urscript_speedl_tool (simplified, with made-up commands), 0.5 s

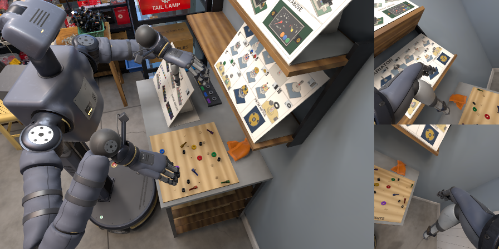R -99 675 301, 0 100 0, 100 0 -4, 96, tips 15 -12 123, 21 106 124, 4 106 125, -13 107 122, -28 104 102. L 10 591 615, 37 91 -17, -83 41 37, 96, tips 15 12 123, 21 -106 124, 4 -106 125, -13 -107 122, -28 -104 102. Base. Camera 1082, -1 81 58, 100 1 0

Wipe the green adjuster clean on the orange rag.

right: speedl(in_tool([0.000, 0.000, 0.000, 0.00, 0.00, 0.00]), a=5)
right: rq_move(0)
right: set_thumb([0.000, 0.000, 0.000])
right: set_index([0.000, 0.000, 0.000])
right: set_middle([0.000, 0.000, 0.000])
right: set_ring([0.000, 0.000, 0.000])
right: set_little([0.000, 0.000, 0.000])
left: speedl(in_tool([0.000, 0.000, 0.000, 0.00, 0.00, 0.00]), a=5)
left: rq_move(0)
left: set_thumb([0.000, 0.000, 0.000])
left: set_index([0.000, 0.000, 0.000])
left: set_middle([0.000, 0.000, 0.000])
left: set_ring([0.000, 0.000, 0.000])
left: set_little([0.000, 0.000, 0.000])
set_base([0.000, 0.000, 0.587])
